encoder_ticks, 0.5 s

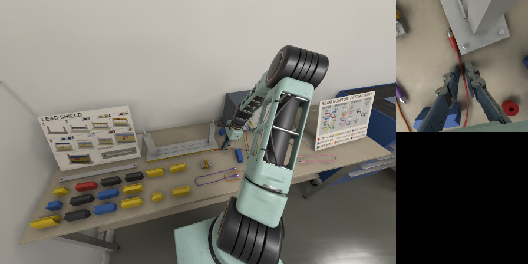R joints 39 46 15 103 1 36 -111, 475 -171 23, 3 20 -98, 99 -13 1, 16. Torso joints 419. Base. Head -14 46. Camera -3 115 706, 68 -17 -72, -25 -97 0
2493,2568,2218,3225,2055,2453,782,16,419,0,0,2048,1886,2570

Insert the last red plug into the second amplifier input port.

2494,2570,2219,3226,2055,2448,780,0,419,0,0,2048,1886,2569
